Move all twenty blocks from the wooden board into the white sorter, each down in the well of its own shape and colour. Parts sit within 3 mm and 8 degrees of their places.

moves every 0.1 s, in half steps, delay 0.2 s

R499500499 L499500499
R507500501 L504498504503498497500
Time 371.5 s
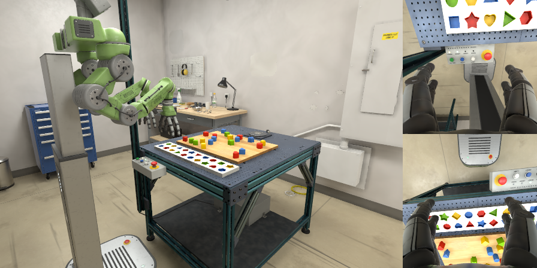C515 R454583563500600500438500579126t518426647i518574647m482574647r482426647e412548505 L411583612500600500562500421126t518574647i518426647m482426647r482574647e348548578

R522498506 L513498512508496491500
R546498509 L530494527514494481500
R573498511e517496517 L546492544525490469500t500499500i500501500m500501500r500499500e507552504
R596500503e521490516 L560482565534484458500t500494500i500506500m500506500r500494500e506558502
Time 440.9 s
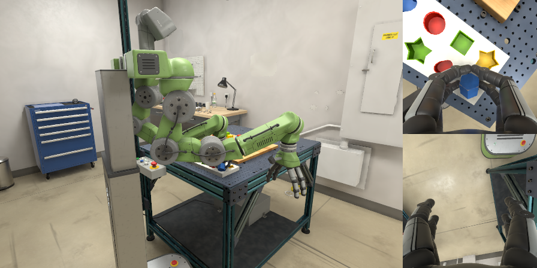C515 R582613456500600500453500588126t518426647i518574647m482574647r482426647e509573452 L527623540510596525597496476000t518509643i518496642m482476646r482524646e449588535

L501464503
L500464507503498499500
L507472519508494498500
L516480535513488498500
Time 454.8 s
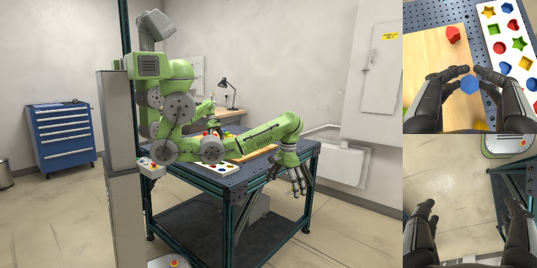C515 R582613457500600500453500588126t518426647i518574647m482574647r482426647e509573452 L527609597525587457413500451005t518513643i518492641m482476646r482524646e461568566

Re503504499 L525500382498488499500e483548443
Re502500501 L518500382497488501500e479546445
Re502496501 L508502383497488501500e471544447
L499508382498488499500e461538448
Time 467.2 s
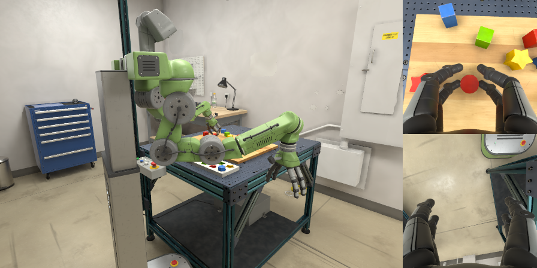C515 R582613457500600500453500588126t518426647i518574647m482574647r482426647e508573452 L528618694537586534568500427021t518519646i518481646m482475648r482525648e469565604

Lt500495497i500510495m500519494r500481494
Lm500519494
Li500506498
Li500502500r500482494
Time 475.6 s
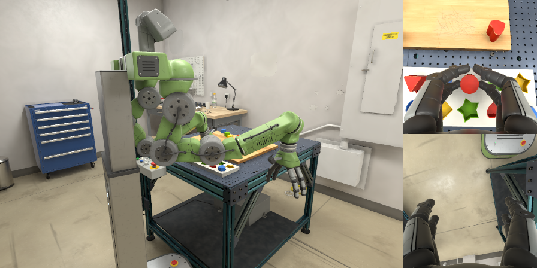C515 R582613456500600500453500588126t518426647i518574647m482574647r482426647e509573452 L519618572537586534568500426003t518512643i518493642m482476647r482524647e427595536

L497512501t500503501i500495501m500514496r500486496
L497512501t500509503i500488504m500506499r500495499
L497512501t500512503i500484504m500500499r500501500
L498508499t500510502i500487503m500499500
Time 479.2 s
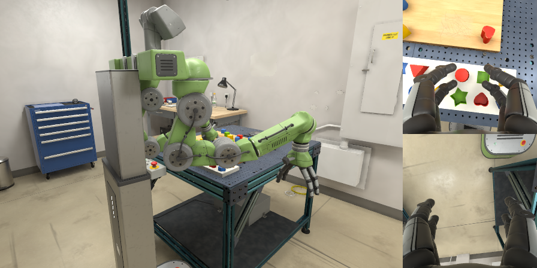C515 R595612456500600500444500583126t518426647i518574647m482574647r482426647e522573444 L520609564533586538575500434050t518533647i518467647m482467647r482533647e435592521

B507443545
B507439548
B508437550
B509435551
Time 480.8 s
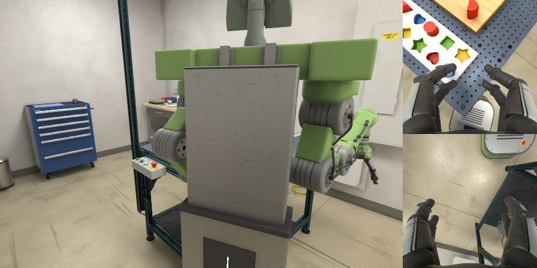C515 R666613478500600500407500538126t518426647i518574647m482574647r482426647e613573427 L544609525506586550599500487050t518533647i518467647m482467647r482533647e498592441

B504463529
B503469525
B502475520
B502481515
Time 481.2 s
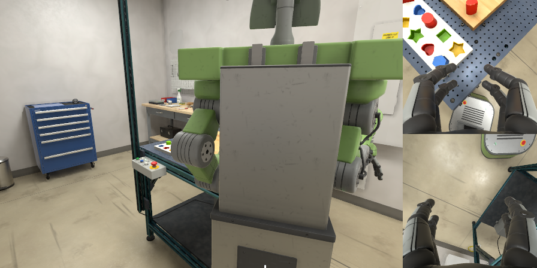C515 R675613484500600500405500530126t518426647i518574647m482574647r482426647e624573429 L548609522502587550600500495050t518533647i518467647m482467647r482533647e508592435

B501487510
hold
B501497502
B505495502
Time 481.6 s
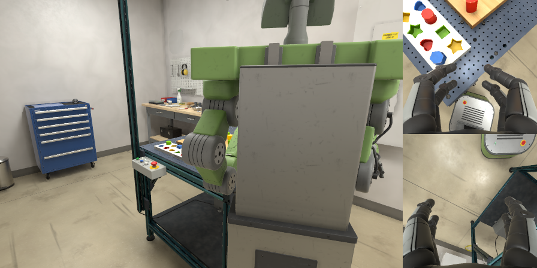C515 R679613487500600500404500526126t518426647i518574647m482574647r482426647e631573431 L551609520500587550600500499050t518533647i518467647m482467647r482533647e515592430

B510490504
B514486506
B519481508
B523476510
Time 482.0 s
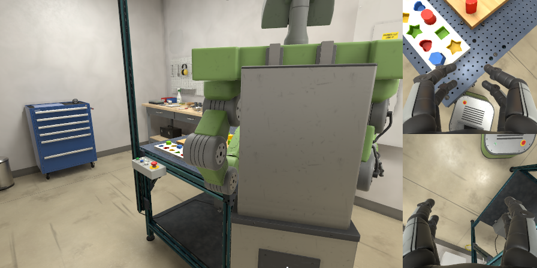C515 R681612491500600500403500525126t518426647i518574647m482574647r482426647e636573434 L553609522500586550600500500050t518533647i518467647m482467647r482533647e520592433

B527471512
B531468514
B535465515
B538462516
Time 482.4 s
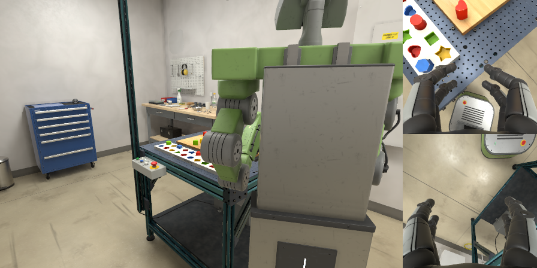C515 R693613503500600500402500522126t518426647i518574647m482574647r482426647e649573444 L564609529498586550600500504050t518533647i518467647m482467647r482533647e533592439

B541458518
B544455519
B547453520
B549451521
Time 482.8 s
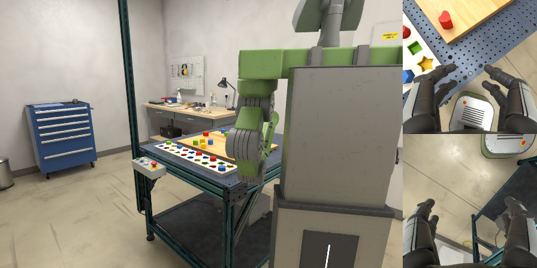C515 R706613519500600500402500517126t518426647i518574647m482574647r482426647e662573456 L576609540496586550600500508050t518533647i518467647m482467647r482533647e547592447

B550449522
B551448522
B553447523
B553447523
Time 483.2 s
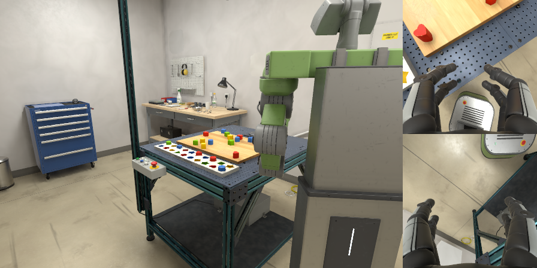C515 R727613547500600500401500510126t518426647i518574647m482574647r482426647e690573483 L596609558492587550599500515050t518533647i518467647m482467647r482533647e575592464

B553447523
B552448523
B551449522
B550450522
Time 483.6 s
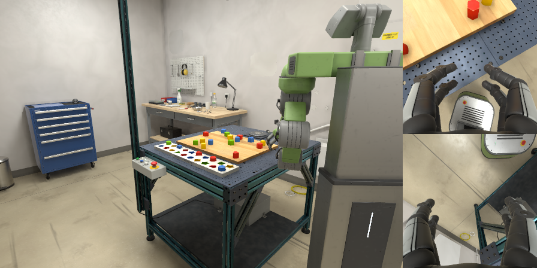C515 R744613574500600500400500504126t518426647i518574647m482574647r482426647e711573508 L613609576489587549598500522050t518533647i518467647m482467647r482533647e599592481

B549451521
B546453520
B544456519
B541459518
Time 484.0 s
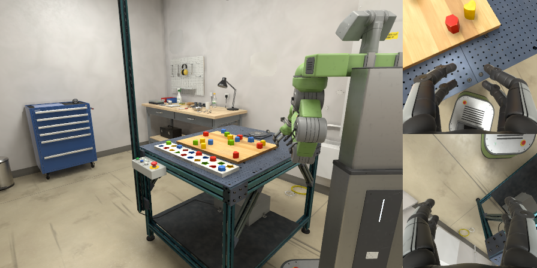C515 R759613600500600500400500497126t518426647i518574647m482574647r482426647e730573532 L627609594486587548596500528050t518533647i518467647m482467647r482533647e619592498

B537462516
B534465515
B531469513
B527472512
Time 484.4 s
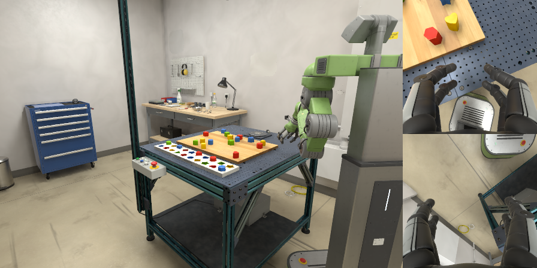C515 R768613619500600500400500493126t518426647i518574647m482574647r482426647e741573547 L637609607484587547595500532050t518533647i518467647m482467647r482533647e631592510

B522477510
B518481508
B513486506
B509491504
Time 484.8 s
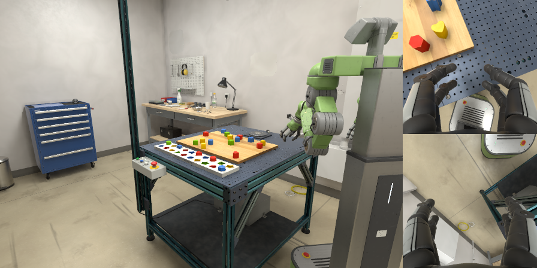C515 R775613635500600500401500489126t518426647i518574647m482574647r482426647e751573564 L644609618482587547593500536050t518533647i518467647m482467647r482533647e643592522

B504496502
hold
hold
hold
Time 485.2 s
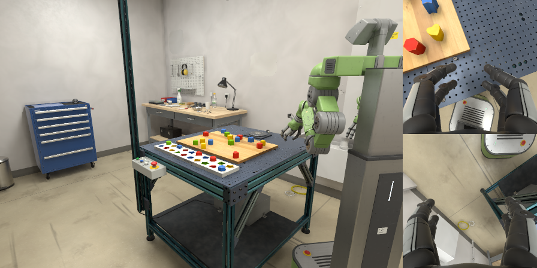C515 R776613638500600500401500488126t518426647i518574647m482574647r482426647e753573567 L645609620482587547593500536050t518533647i518467647m482467647r482533647e646592524

hold
hold
E504499
E524494
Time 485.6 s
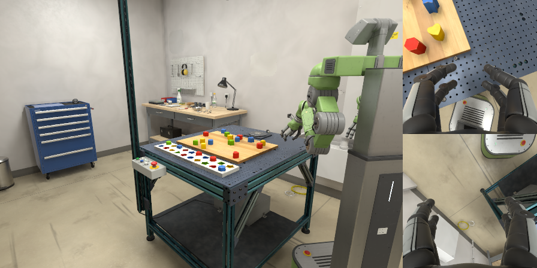C515 R776613637500600500401500488126t518426647i518574647m482574647r482426647e753573567 L645609620482587547593500536050t518533647i518467647m482467647r482533647e646592524

E554486
E583479
E596476
E587478
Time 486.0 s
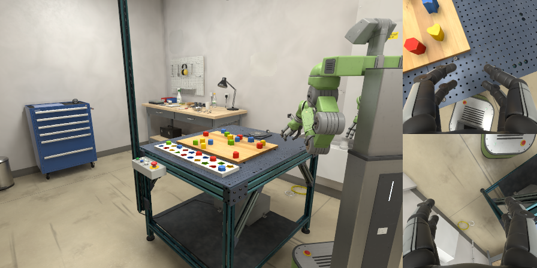C515 R776613637500600500401500488126t518426647i518574647m482574647r482426647e753573567 L645609620482586547593500536050t518533647i518467647m482467647r482533647e646592524

E559485
hold
hold
hold
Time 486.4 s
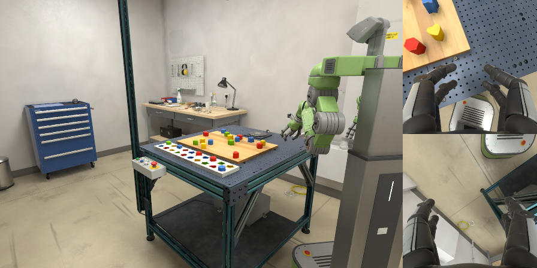C515 R776613637500600500401500488126t518426647i518574647m482574647r482426647e753573567 L645609620482587547593500536050t518533647i518467647m482467647r482533647e646592524

hold
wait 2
L498500499498502499500
L496500502496504499500
L487500513488510496500
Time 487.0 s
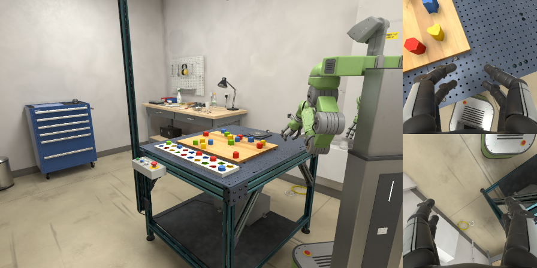C515 R776613637500600500401500488126t518426647i518574647m482574647r482426647e753573567 L645609620482587547593500536050t518533647i518467647m482467647r482533647e646592524

L477502525479518494500
L466504537468530492500
L457504542462538490500e488464605
L451502540462544493500
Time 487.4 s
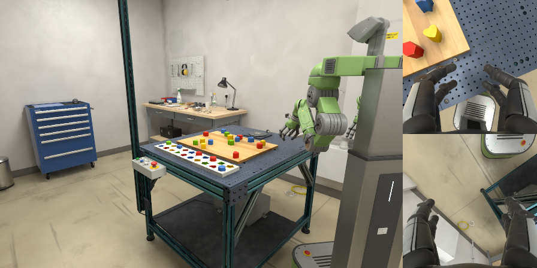C515 R776613637500600500401500488126t518426647i518574647m482574647r482426647e753573567 L642610624489592537596501526050t518533647i518467647m482467647r482533647e646588536

L449502536467546497500
L449502526474546500500
L448502520483546502500
L449502510496546502500
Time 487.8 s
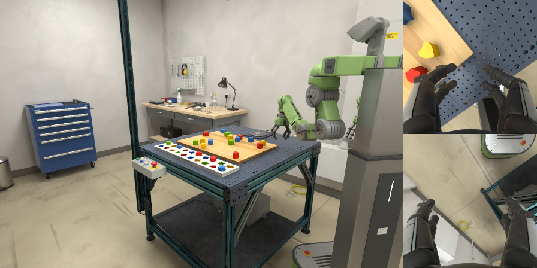C515 R776613638500600500401500488126t518426647i518574647m482574647r482426647e753573567 L633611631501599515600500498050t518533647i518467647m482467647r482533647e643581552

L448500502506546499500
L444498494518546494500
L442498487528544487500e471526475
L438496479541544477500e468526460
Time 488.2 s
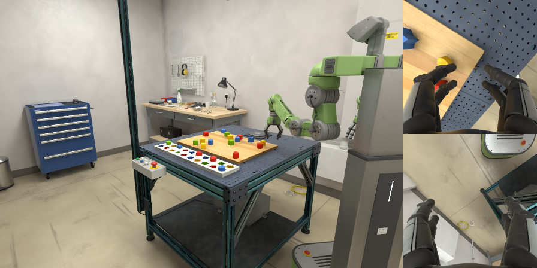C515 R776613637500600500401500488126t518426647i518574647m482574647r482426647e753573567 L621611634505599510592499460050t518533647i518467647m482467647r482533647e637580559

L433496472550546466500e461526459
L435498469552542457500e454522468
L442500470549534454500e451512479
L457502477537524463500e459506488
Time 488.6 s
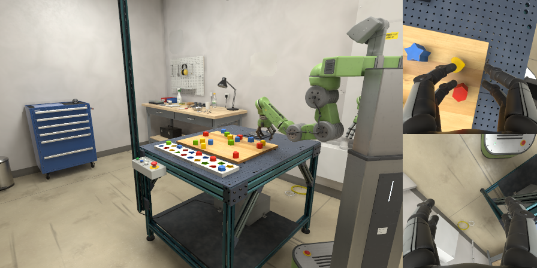C515 R776613637500600500401500488126t518426647i518574647m482574647r482426647e753573567 L610610631527591531576499435050t518533647i518467647m482467647r482533647e631584552

L474506485524514473500e471504495
L491506493511506486500e486502499
Le496500499
L502498497
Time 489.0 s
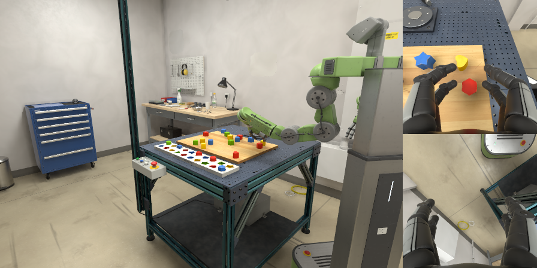C515 R775613638500600500401500488126t518426647i518574647m482574647r482426647e753573568 L601611627558567546562500422050t518533647i518467647m482467647r482533647e622586549

hold
hold
hold
hold
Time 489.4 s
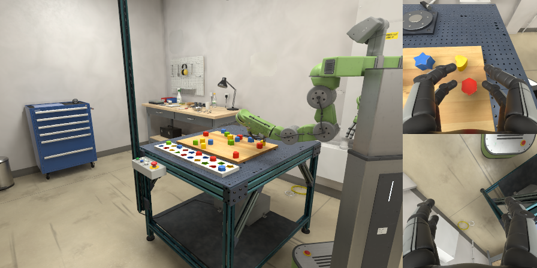C515 R775613637500600500401500488126t518426647i518574647m482574647r482426647e753573568 L601611626558567546562500422050t518533647i518467647m482467647r482533647e622586549

L501510498
L502520497
L502526497
L501526498
L501520498500498500500
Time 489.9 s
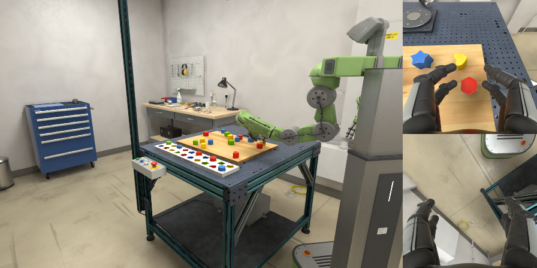C515 R775613637500600500401500488126t518426647i518574647m482574647r482426647e753573568 L601614626558567546562500422050t518533647i518467647m482467647r482533647e622587549

L500512497t500497500i500503500m500503500r500497500
L500506497t500491500i500509500m500509500r500491500
L501502498t500488500i500513500m500512500r500488500
L501500498t500488500i500513500m500512500r500487500
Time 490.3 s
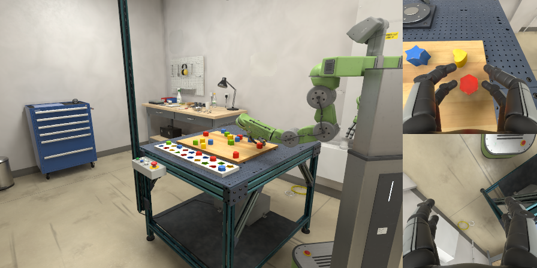C515 R775613637500600500401500488126t518426647i518574647m482574647r482426647e753573568 L601618626558567547563500422044t518530647i518470647m482470647r482530647e623589549

Lt500488500i500513500m500513500r500487500
Lt500499499i500503498m500505498r500495498
Lt500499497i500505496m500511495r500489495
Lt500496497i500509495m500517493r500483493
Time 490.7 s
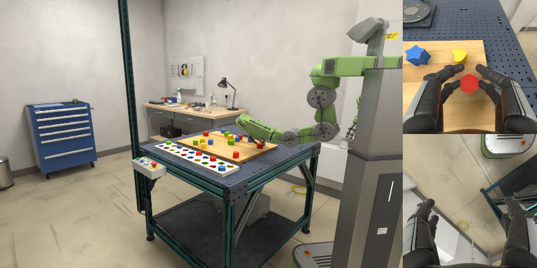C515 R775613637500600500401500488126t518426647i518574647m482574647r482426647e753573568 L601618626558567547563500422016t518516647i518484647m482475648r482524648e623589549

Lt500494498i500510496m500518494r500482494
Lt500496498i500506497r500483494
Li500502499
hold
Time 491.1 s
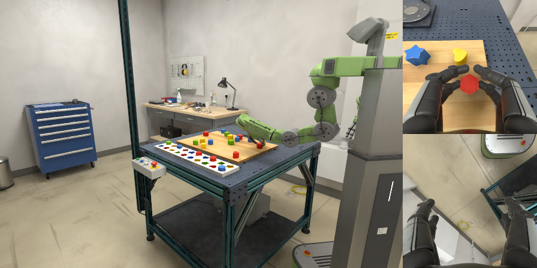C515 R775613637500600500401500488126t518426647i518574647m482574647r482426647e753573568 L601618626558567547563500422005t518513644i518492642m482476647r482523647e623589549

hold
L501488498
L498476499t500500501
L487462494500496500500
L471454492500490500500
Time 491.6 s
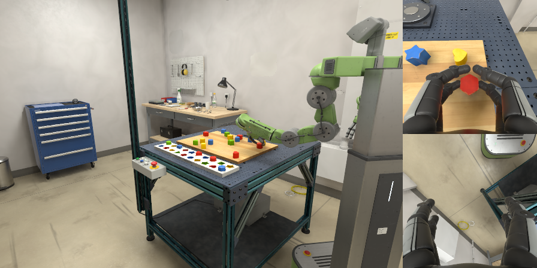C515 R775613637500600500401500488126t518426647i518574647m482574647r482426647e753573568 L601617626558567547563500422003t518512642i518493641m482476647r482523647e623588549

Re500498500 L441458484500478500500e481490495
L416468477502468501500e473496492
L390482472502460501500e467500487
Re500500503 L372492468500454500500e462504487
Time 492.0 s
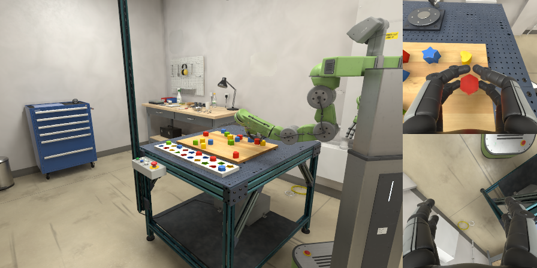C515 R775613637500600500401500489126t518426647i518574647m482574647r482426647e753573567 L592608624552567553571500430003t518512643i518493641m482476647r482523647e619585548

L366498466500450500500
L366498466502450501500
L365500465500450503500
L365500465499448502500
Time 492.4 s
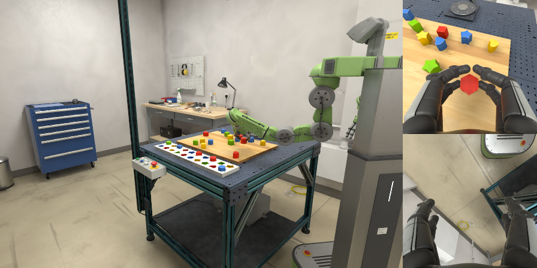C515 R775613637500600500401500489126t518426647i518574647m482574647r482426647e753573567 L564607619532567567590499457003t518512643i518493641m482476647r482523647e610585545

L366498466500448503500
L366498466500448503500
L366498466500448503500
L366500466500448503500
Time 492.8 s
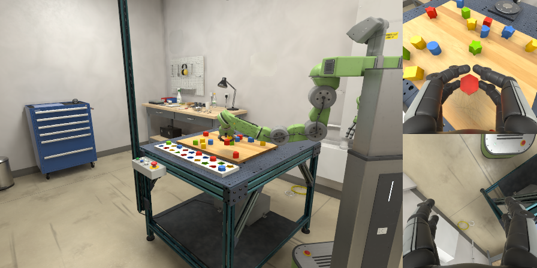C515 R775613637500600500401500488126t518426647i518574647m482574647r482426647e753573567 L534607612507567574600499492003t518512643i518493641m482476647r482523647e600583543

L366502466499448504500
L366506466498448503500
L365514467498448503500
L368522467499448504500
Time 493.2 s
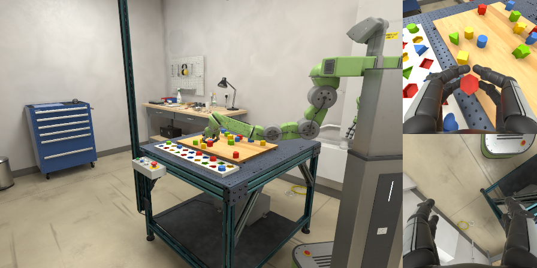C515 R775613637500600500401500488126t518426647i518574647m482574647r482426647e753573567 L505608605480567572596499527003t518512643i518493641m482476647r482523647e589578543

L383526471499454504500
L403526474500460503500
L432520482500470503500
L460514489499480504500
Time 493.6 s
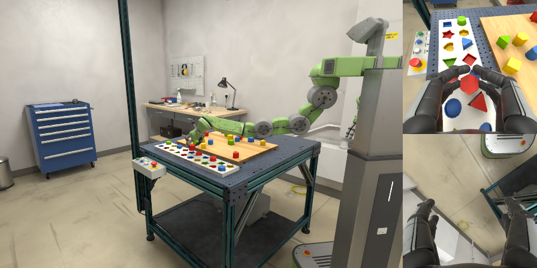C515 R775613637500600500401500488126t518426647i518574647m482574647r482426647e753573567 L477613599458567561582499558003t518512643i518493641m482476647r482523647e578570544

L484506495498490503500
hold
hold
hold
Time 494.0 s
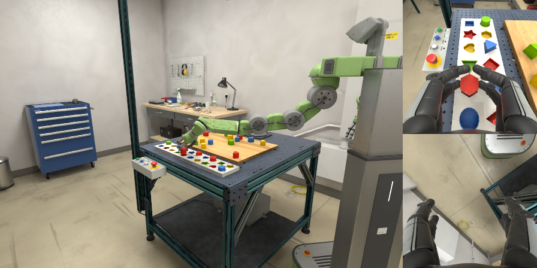C515 R775613637500600500401500488126t518426647i518574647m482574647r482426647e753573567 L469616596450567555574500567003t518512643i518493641m482476647r482523647e575568545

hold
L501498498
hold
hold
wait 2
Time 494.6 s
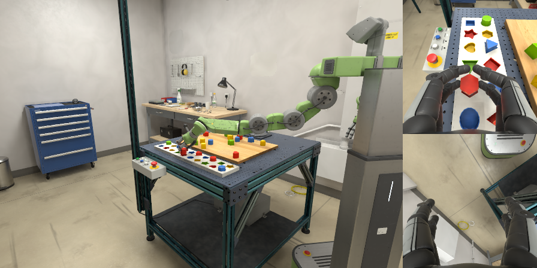C515 R775613637500600500401500488126t518426647i518574647m482574647r482426647e753573567 L469616596450567555574501567003t518512643i518493641m482476647r482523647e576568545

L503496500
hold
L504494498
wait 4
L503498500
hold
hold
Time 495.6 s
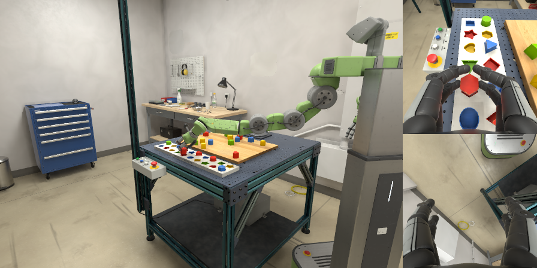C515 R775613637500600500401500488126t518426647i518574647m482574647r482426647e753573567 L469616596450567555574501567003t518512643i518493641m482476647r482523647e576568545

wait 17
L502502497502498501500
L504506495503498500500
L504508495
L502506497
L504508498
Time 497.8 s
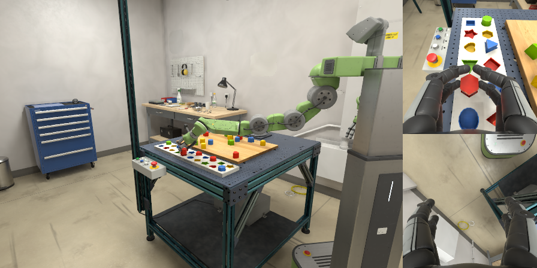C515 R775613637500600500401500488126t518426647i518574647m482574647r482426647e753573567 L469617596450567555574500568003t518512643i518493641m482476647r482523647e576569545

L503510500m500517494
L503512500t500503501i500496502m500513496r500487496
L501510498t500508502i500488504m500505498r500495498
L502508497t500512503i500484505m500501500r500501500
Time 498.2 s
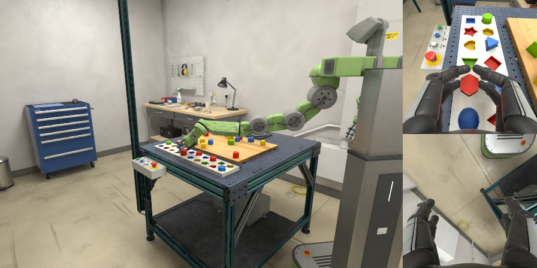C515 R775613637500600500401500488126t518426647i518574647m482574647r482426647e753573567 L469619596450567555574500568003t518512643i518493641m482476647r482523647e576570545

L502504497i500487503m500499500r500501500
Lm500501500
Lm500501500
hold
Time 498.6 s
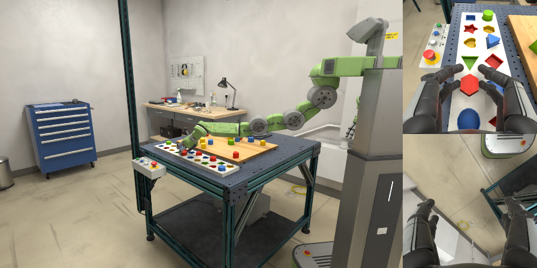C515 R775613637500600500401500488126t518426647i518574647m482574647r482426647e753573567 L469621596450567555574500568030t518524646i518478646m482474647r482525647e576570545

Li500499500
L501498498t500503500i500496500m500499499r500502499
Lt500508500i500492500m500493499r500507499
Lm500492500r500508500
Lm500495500r500505500
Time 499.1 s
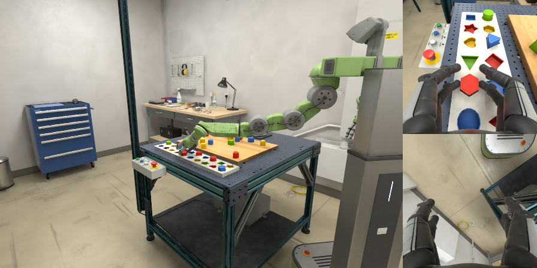C515 R775613637500600500401500488126t518426647i518574647m482574647r482426647e753573567 L469622596450567555574500568034t518525647i518475646m482474647r482526647e576570545

hold
hold
L503496500
L504486498
L504474498
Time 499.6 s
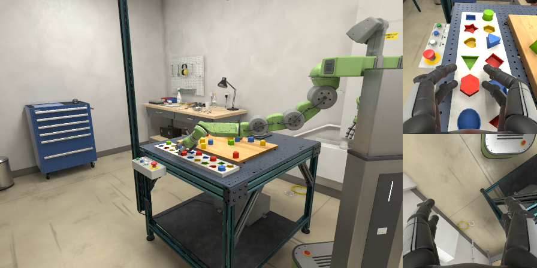C515 R775613637500600500401500488126t518426647i518574647m482574647r482426647e753573567 L469622596450567555574500568048t518532647i518468646m482468646r482533646e576570545

L506460499
L512452504
L530452516498506499500e516508505
L552460531497510498500e527520511
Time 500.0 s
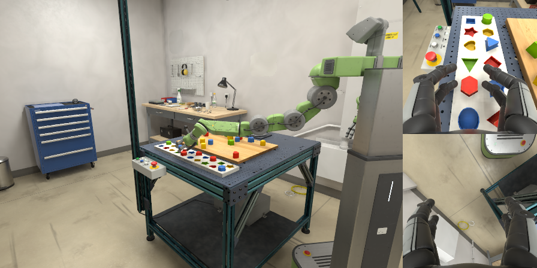C515 R775613637500600500401500488126t518426647i518574647m482574647r482426647e753573567 L470616596450567555574500568048t518532647i518468646m482468646r482533646e577570545

L578478546495516496500
L601492559494520495500
L615498568492524494500
L622498571492526494500
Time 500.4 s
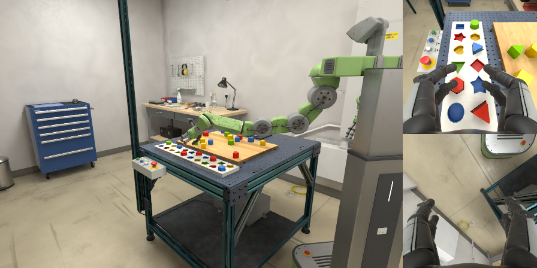C515 R775613637500600500401500489126t518426647i518574647m482574647r482426647e753573567 L483609604455569557579500561048t518532646i518468646m482468646r482533646e586576548

L624498572492526494500
L622500571492526494500
L623500574492526494500
L623500574492526494500
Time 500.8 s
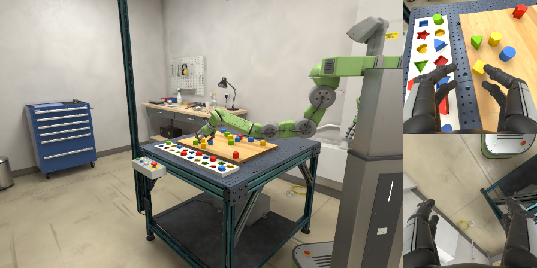C515 R775613637500600500401500488126t518426647i518574647m482574647r482426647e753573567 L505609617466573559587501549048t518532646i518468646m482468646r482533646e595580551

L624498572494526495500
L624500572492526497500
L625500574491526495500e540506527
L625498574491526495500e535502530
